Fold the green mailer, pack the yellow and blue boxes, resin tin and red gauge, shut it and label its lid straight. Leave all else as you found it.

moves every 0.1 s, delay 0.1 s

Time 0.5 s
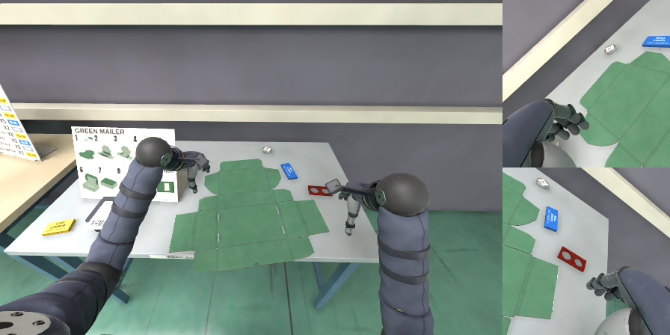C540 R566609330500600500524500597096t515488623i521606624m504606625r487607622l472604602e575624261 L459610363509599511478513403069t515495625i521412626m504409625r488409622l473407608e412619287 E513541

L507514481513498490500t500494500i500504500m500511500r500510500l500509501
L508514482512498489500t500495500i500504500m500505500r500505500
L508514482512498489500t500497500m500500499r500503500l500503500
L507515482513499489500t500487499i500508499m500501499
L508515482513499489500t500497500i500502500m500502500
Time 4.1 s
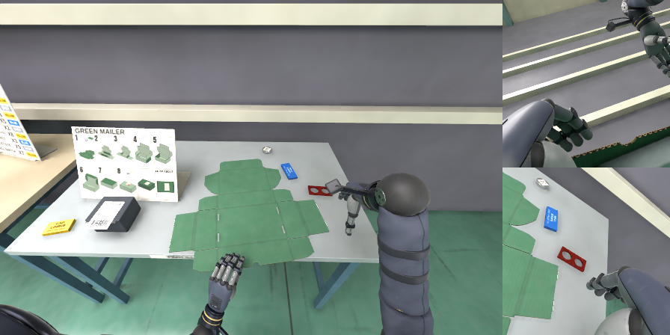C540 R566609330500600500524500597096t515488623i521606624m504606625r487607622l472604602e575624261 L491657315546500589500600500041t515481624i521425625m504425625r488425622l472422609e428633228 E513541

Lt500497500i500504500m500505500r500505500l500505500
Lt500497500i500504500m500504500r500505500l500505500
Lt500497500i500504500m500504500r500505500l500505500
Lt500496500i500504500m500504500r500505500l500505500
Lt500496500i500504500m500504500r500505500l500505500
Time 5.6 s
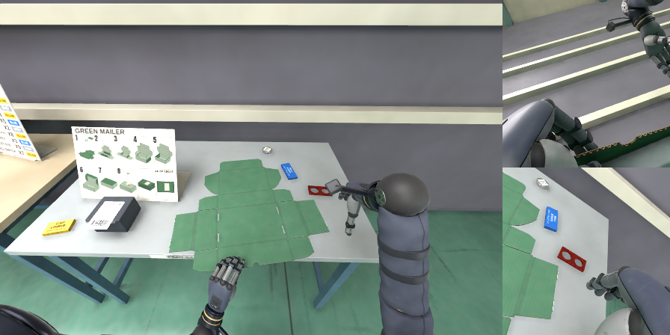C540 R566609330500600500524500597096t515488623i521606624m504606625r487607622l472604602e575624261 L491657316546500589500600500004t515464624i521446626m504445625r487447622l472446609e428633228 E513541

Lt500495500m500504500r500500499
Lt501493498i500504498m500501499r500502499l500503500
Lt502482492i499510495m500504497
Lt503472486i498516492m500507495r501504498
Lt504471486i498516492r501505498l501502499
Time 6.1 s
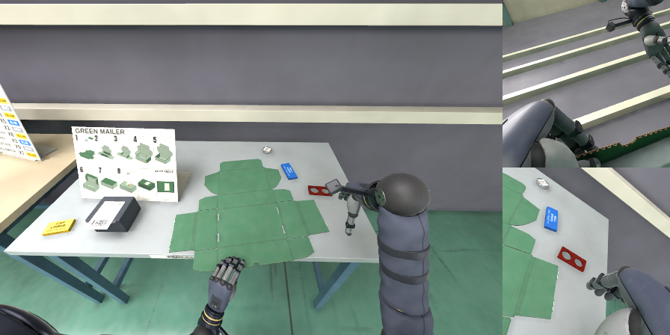C540 R566609330500600500524500597096t515488623i521606624m504606625r487607622l472604602e575624261 L491657316546500589500600500000t515461624i521448625m504447625r487447622l472448610e428633228 E513541

Li500517492m501508496l501503499
Lm501507497r501504498
Lt502471486i495515493
Lr500503499
hold
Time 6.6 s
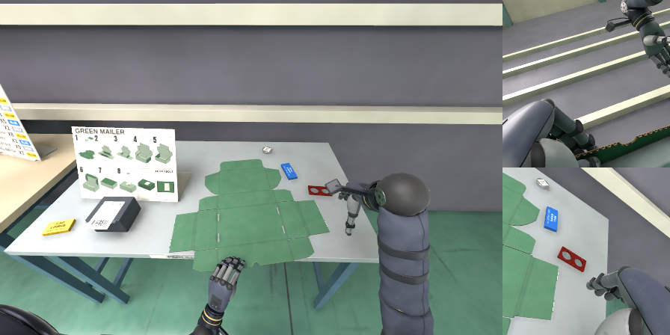C540 R566609330500600500524500597096t515488623i521606624m504606625r487607622l472604602e574624261 L491657315546500589499600500000t515461624i521449625m504448625r488448621l472449610e428633228 E513541

Le490500510
Le481499518
Le480499521
Le482498522
Le484498523
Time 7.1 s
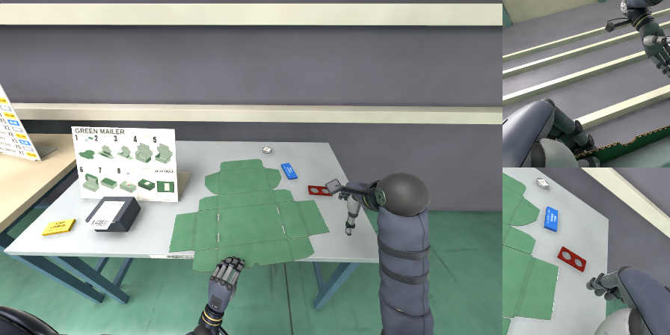C540 R566609330500600500524500597096t515488623i521606624m504606625r487607622l472604602e575624261 L491657315546500589499600500000t515461624i521449625m504448625r487448622l472449610e420632236 E513541

Li498516492r501504498l502503499e486497524
Le488497525
Le489497525
Le491496525
Le492496524
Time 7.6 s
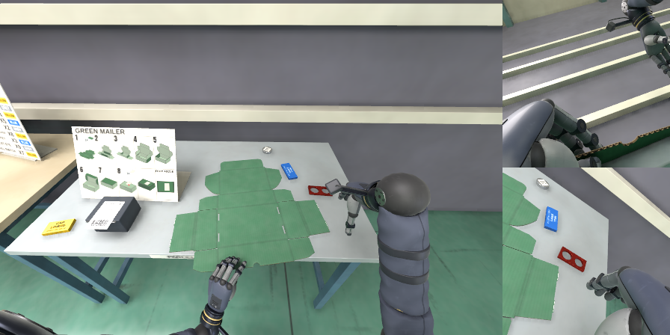C540 R566609330500600500524500597096t515488623i521606624m504606625r487607622l472604602e575624261 L491657316546500589500600500000t517461624i527450625m504449624r487449621l474449609e413630250 E513541

L500498500497501499500i492516492r501503499
L500494500494501499500
L500491500490500498500
L500490500487500498500
L500490501486500498500e485491495
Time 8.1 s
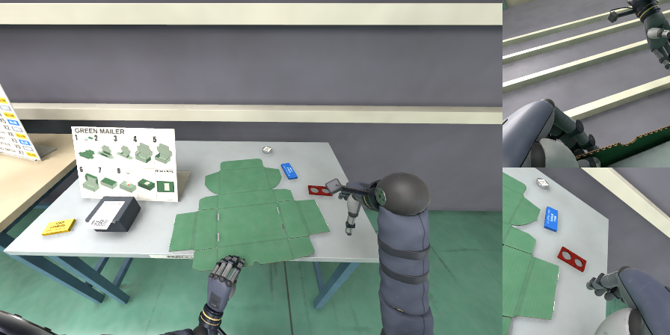C540 R566608330500600500524500597096t515488623i521606624m504606625r487607622l472604602e575624261 L491654316546514588501599483000t515461624i522449625m504448625r488448622l473449610e407627251 E513541

L500490502485500497500
L500489503484500497500
L500489503484500497500i497515493l502503499
L499489504484500497500
L499490505484500497500
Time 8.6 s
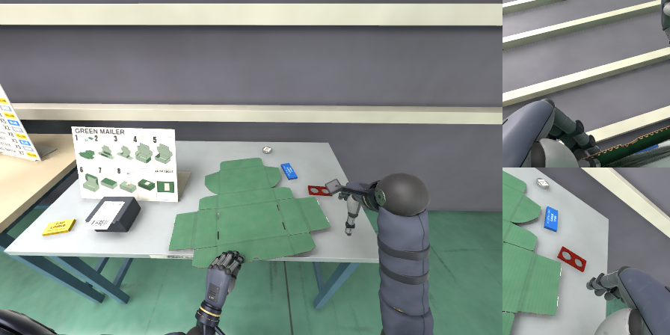C540 R566609330500600500524500597096t515488623i521606624m504606625r487607622l472604602e574624261 L490649317547537580505589455000t515463624i524451624m504448625r488448622l473449610e399623247 E513541

L499490506484500497500
L499491506484499497500
L499491506484499497500t504469485
L499492506483500497500e492494501
L498492507483500497500
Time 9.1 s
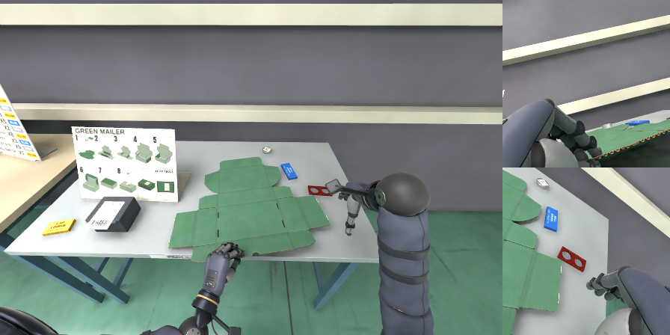C540 R566609330500600500524500597096t515488623i521606624m504606625r487607622l472604602e574624261 L490645320548556568508574433000t514464625i524452624m504448625r488447622l473449610e395619245 E513541

L498493509483500497500
L499494509483500497500
L499494509483500497500t506468485
L499495509483500497500
L498495509483499497500
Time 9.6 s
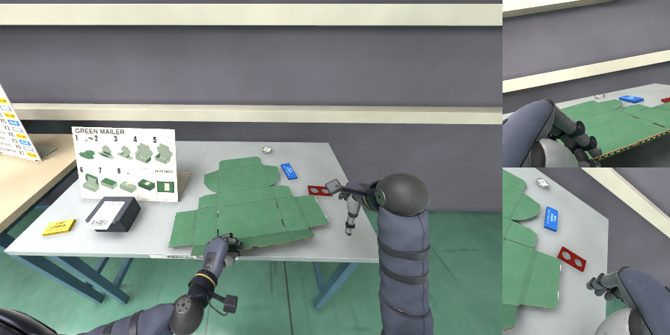C540 R566609330500600500524500597096t515488623i521606624m504606625r487607622l472604602e574624261 L490642324551571549510551415000t515464625i524453624m504448625r488447622l473449610e392617251 E513541

L498496508484499497500
L499497507487500497500
L500499504492500498500
hold
hold
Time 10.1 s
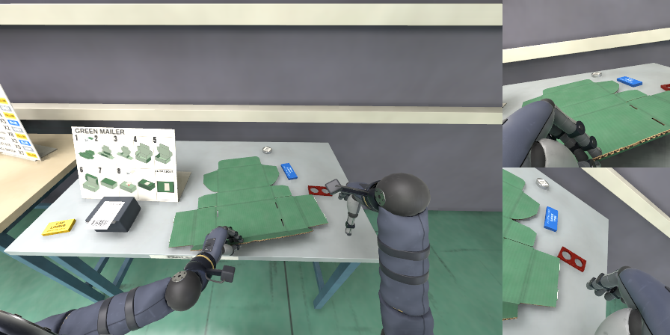C540 R566609330500600500524500597096t515488623i521606624m504606625r487607622l472604602e575624261 L489641326553577536511536407000t515463625i524453624m504448625r488447622l474449610e391615258 E513541

Lt506467484l500503498
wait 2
R494502503500497500500e506499500
R488504507500493500500e513497500 L500501500
R481508511500488500500e517494500
R476510513501485500500e519492501 L500502500
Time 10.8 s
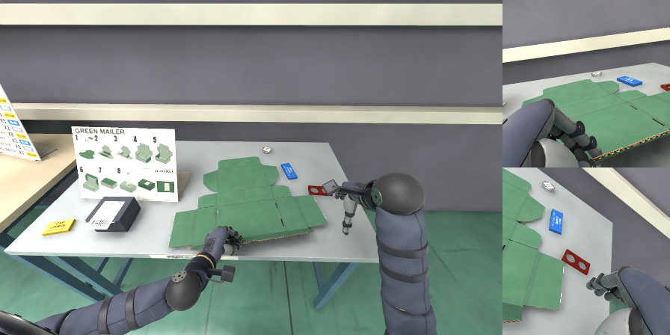C540 R562610332500600500516500599096t515488623i521606624m504606625r487607622l472604602e579622261 L489641326553577536511536407000t515463625i524453624m504448625r488447622l473449609e391615258 E513541

R473511514501484501500e516493503
R472511515501484501500e505496505 L500502500t507467484i496513493
R472511516501484501500 L500502500
R472510515501484500500e499495507 Li497511495
R473510515501484500500e505491509 L499502500t508467484i500507497
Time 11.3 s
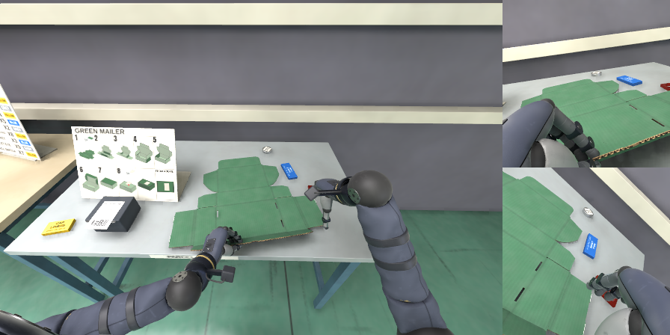C540 R547616340500600501486499599096t515488623i521606624m504606625r487607622l472604602e582619264 L489642326553577536511536407000t515463625i519452624m504448624r488447622l473449609e391615258 E513541

R473511515501484501500e501492510 Li501506498
R473511515500484501500e498493510 L500502500
R472510515501484501500e501490513 L500502500t507467484i500509496l500502499
R473511515501484501500e500490513
R474511515501484500500e499488514 L500502500
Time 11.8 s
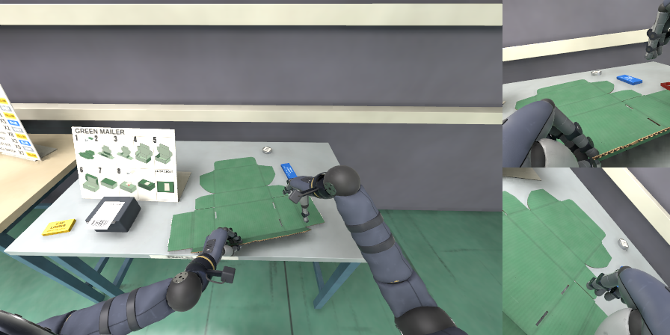C540 R533622348499600501457499590096t515488623i521606624m504606625r487607622l472604602e583614271 L489643326553577536511535407000t516463624i520451625m504448625r488447622l473449609e391615258 E513541

R473510516501484501500e501483517 Ll499501500
R473511516501484501500e502481519 L500502499
R474513515501485501500e495486517
R476515514501486501500 L500502500
R479522512501487500500 L500502500
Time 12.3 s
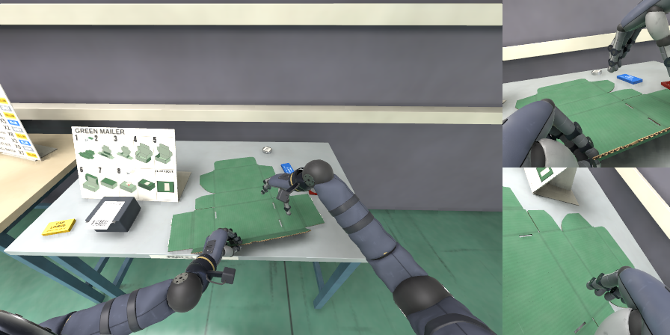C540 R517630357498600501431498572096t515488623i521606624m504606625r487607622l472604602e580606280 L489644326552577536512536407000t516463624i519451625m504448625r488447622l473449609e391615257 E513541

R482528511501489500500 L500502500
R486535509500492501500 L500502500t506467484l498502500
R490538508500494501500 L500502500
R493532506501495500500
R494522504501496500500 L500502500
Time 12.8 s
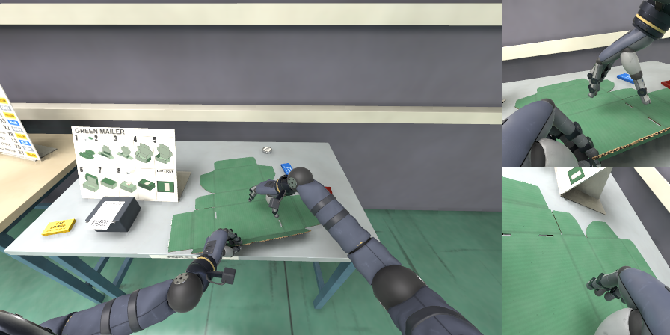C540 R510646362498600501421498561096t515488623i521606624m504606625r487607622l472604602e572608282 L489644326552577536512536407000t515463624i519451625m504448625r488447622l472449609e391616257 E513541

R497512501 Li500509496l498503499
R499504500
hold
hold
R500501500
R500504500
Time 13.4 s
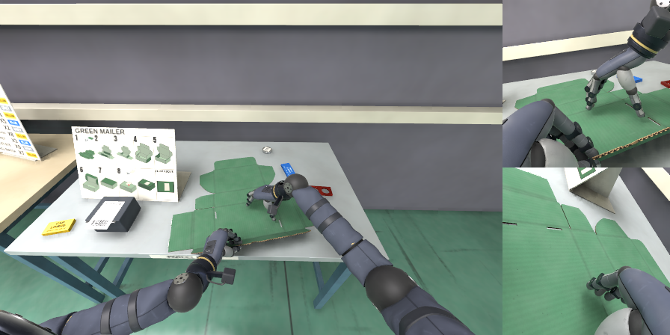C540 R509650363498600502420497559096t515488623i521606624m504606625r487607622l472604602e570608282 L489644326552577536511536407000t515463624i519451625m504448625r488447622l472449609e391616257 E513541

R500507500
R500507500
R500507501
R500507501
R499507500
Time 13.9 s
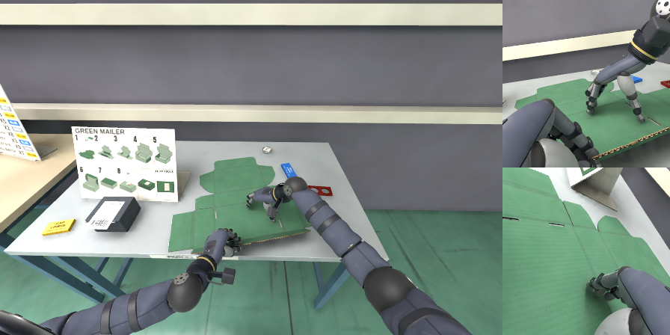C540 R509654363498600502420497559096t515488623i521606624m504606625r487607622l472604602e569609281 L489644326552577536511536407000t515463624i519451625m504448625r488447622l472449609e391615258 E513541

R500508500 Lt505467484i500508497r500503499
R500509500
hold
R501510499t501503501m500502500
R501511499
hold
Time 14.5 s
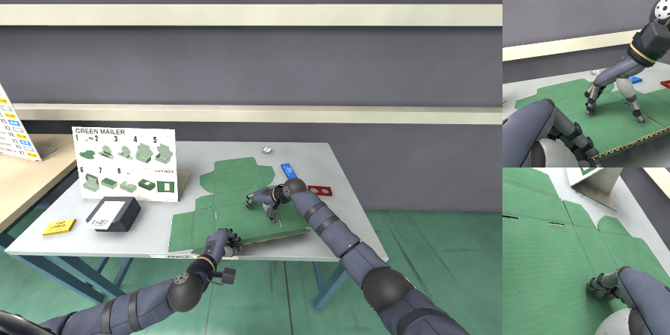C540 R509654364497600503420496559096t515485622i521606624m504605625r487607622l472604602e569609282 L489644327552577536511536407000t515462624i519450625m504448625r488447622l472449609e391616258 E513541

Rt501504502m500503501
Rt501505502
Rm500504501
Rt501505502
hold
Rt501506502m500505500
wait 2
Rt501506502m500505500 L499501503497496499500t502482493i500504498m501504498r500502499l499502500
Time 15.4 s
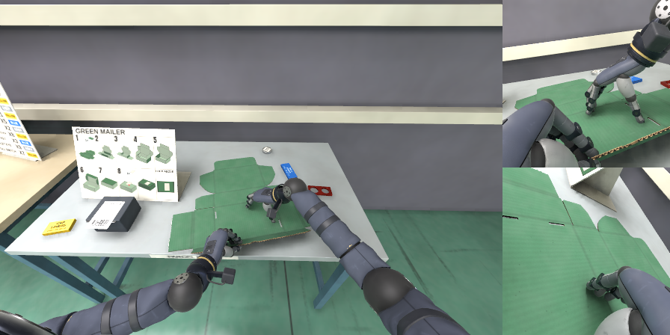C540 R509654364497600503420496559096t515487623i521606624m504606626r487607622l472604602e569609282 L489644327552577536511536407000t515462624i519450625m504448625r488447622l472449609e391616258 E513541

L499501506496493498500t500499500i500501500m500501500r500501500l500500501
L498500508494494498500t500501500i500498500m500498500r500499500l499498500
Rt501506502 L498498510492497498500t500501499i500496500m499496500r500497500l499497499
Rt502506502 L497496512491499498500t501500499i500495500m500495500r500496500l501499498
R501511500t502507502 L499494512491500497500t501500499i500491501m500494501r500493500l499491499e496492521
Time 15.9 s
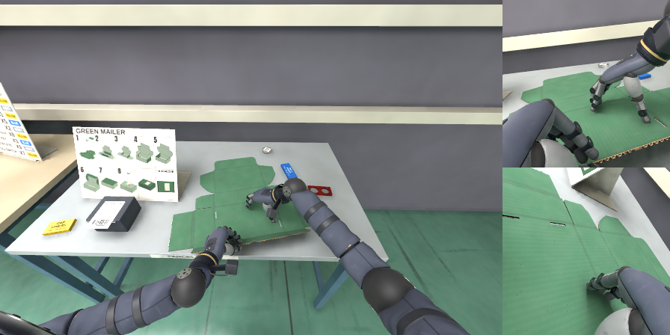C540 R509654364498600503420497559096t515487623i521606624m504611625r487607622l472604602e569609282 L489644329552580531518525405009t514471625i519448625m504445624r487444622l473447609e393617261 E513541

Rm501498500 L504494509493501497500t502498499i501492501l500492500e490476544
Rm501497500 L500496507496500499500t503495498l499493500e485465553
Rt502507502m501495501 L495499507t503494499l500496500e490474532
Lt503492499m500499500e496490510
Rm500494502 Lt502491499
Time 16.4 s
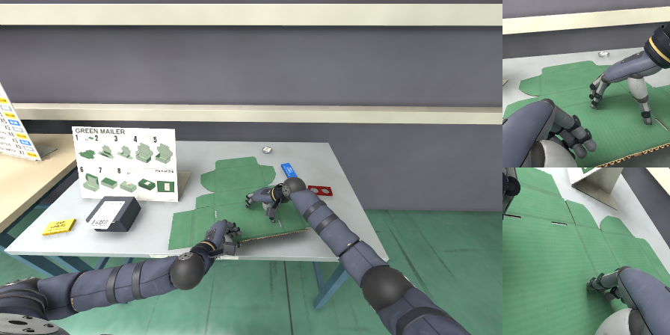C540 R509654364498600502420497559096t516487623i521606624m504611624r487607622l472604602e569609282 L489643331553581526519518403018t515473625i520440626m504440625r487439622l473437609e389606277 E513541

Rt501508503m500493502 Lt501491498
Rm501492502 Lt501491498
Rm501491502 Lt501491498l500501500
R502512498m501490501 Lt501493498i501498500m500499500r500499500l500499500
Rt501508502m501490501 L499497507501500500500t500502498i501490500m500490500r500491500l500491500
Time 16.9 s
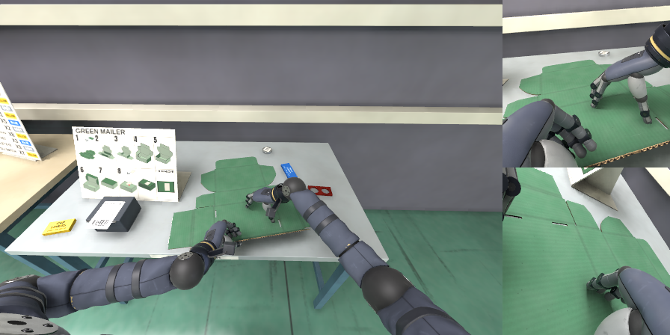C540 R509654364498600502420497559096t515487623i521606624m504610625r487607622l472604602e569609282 L489643331553581525519518403015t516469625i520440626m504440625r487439622l473437609e389606278 E513541

Rm501490502 L498495514503501501500t500508499i500488500m500488500l500488501e498492509
Rm500491502 L500494517504502500500t500508499m500490500r500490500l500490500e497483522
L500495515t501503499e497471535
Rt501509503m500491502 L499496513501500500500e499464540
L497496513501499501500i500499500e502462538
